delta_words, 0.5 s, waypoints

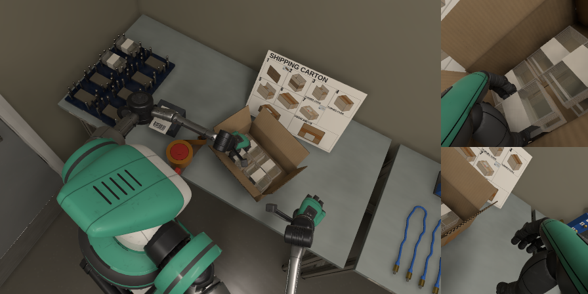R 348 1063 267, 9 99 11, 62 -14 77, 62, tips 15 8 125, 21 86 125, 4 86 126, -13 86 122, -27 88 109. L 165 1229 538, -7 100 -6, -77 -9 -64, 50, tips 15 -15 124, 24 -80 125, 6 -80 125, -10 -43 56, -22 -42 51. Base. Camera 2122, 7 91 42, 100 -8 0

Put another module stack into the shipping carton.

R right 0 open 1t500500500i500500500m500500500r500500500l500499500 L right 0 tipaway 0 open 7t500503500i500497500m500497500r499500500l500500500 B500500500
